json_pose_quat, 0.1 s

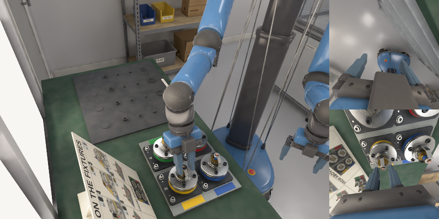R 731 -62 108, 19 26 -95, -81 58 0, 28. L 477 240 46, 0 0 -100, 0 -100 0, 94. Base. Camera 1133 81 704, -66 -36 -66, -49 87 2
{"right": {"position": [0.731, -0.062, 0.108], "rotation": [0.145, -0.452, 0.877, 0.075], "gripper": 0.028}, "left": {"position": [0.477, 0.240, 0.046], "rotation": [0.000, -1.000, 0.000, 0.000], "gripper": 0.094}, "base": [0.000, 0.000, 0.000]}

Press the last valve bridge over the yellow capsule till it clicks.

{"right": {"position": [0.731, -0.062, 0.110], "rotation": [0.145, -0.452, 0.877, 0.074], "gripper": 0.033}}
